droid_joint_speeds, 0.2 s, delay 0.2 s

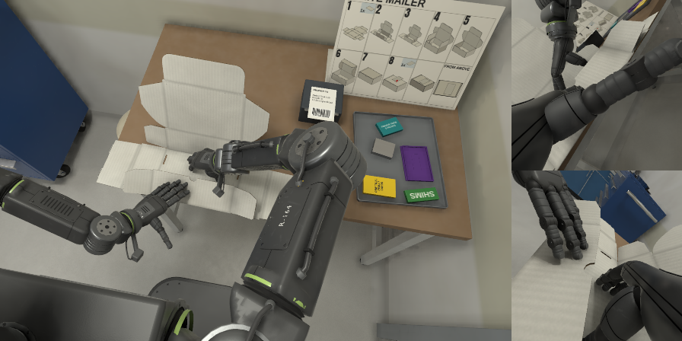R joints 88 19 -139 90 58 -2 29, 467 -20 813, 2 3 -100, 30 95 3, 81, tips 12 -8 103, 18 87 105, 3 86 105, -11 87 102, -24 85 87. L joints 57 40 -123 120 156 60 -80, 340 60 796, 22 -12 -97, -82 51 -25, 81, tips 103 -1 26, 22 -120 82, 4 -133 80, -15 -126 75, -32 -103 71. Torso joints 782. Base. Camera 124 -215 1652, 41 6 -91, 17 -98 1

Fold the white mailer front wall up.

[0.00, 0.00, 0.00, 0.00, 0.00, 0.00, 0.00, 0.16, 0.000, 0.000, 0.000, 0.000, 0.000, 0.000, 0.000, 0.000, 0.000, 0.000, 0.000, 0.000, 0.000, 0.000, 0.000, -0.01, 0.00, 0.00, -0.02, -0.02, -0.01, 0.01, 0.00, 0.000, 0.000, 0.000, 0.000, 0.000, 0.000, 0.003, 0.005, 0.006, 0.002, 0.017, 0.017, 0.000, 0.000, 0.000, 0.000, 0.000, 0.000, 0.00]
